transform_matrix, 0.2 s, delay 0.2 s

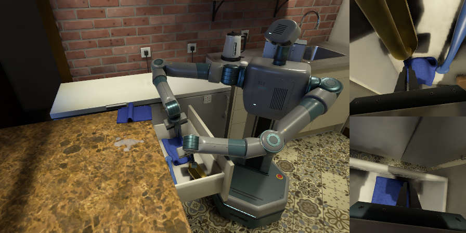R 323 -453 46, -36 -6 -93, -70 68 23, 7. L 461 -316 46, -53 -26 -81, 66 -72 -20, 7. Camera 1246 28 859, -73 -40 -55, -47 88 -1
right matrix: -0.619 -0.698 -0.361 0.323 -0.733 0.678 -0.056 -0.453 0.284 0.230 -0.931 0.046; gripper: 0.007
left matrix: 0.533 0.663 -0.527 0.461 0.641 -0.722 -0.261 -0.316 -0.553 -0.198 -0.809 0.046; gripper: 0.007

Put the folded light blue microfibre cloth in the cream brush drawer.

right matrix: -0.619 -0.695 -0.365 0.323 -0.734 0.678 -0.045 -0.453 0.279 0.240 -0.930 0.027
left matrix: 0.530 0.662 -0.530 0.460 0.643 -0.722 -0.258 -0.316 -0.553 -0.204 -0.808 0.026
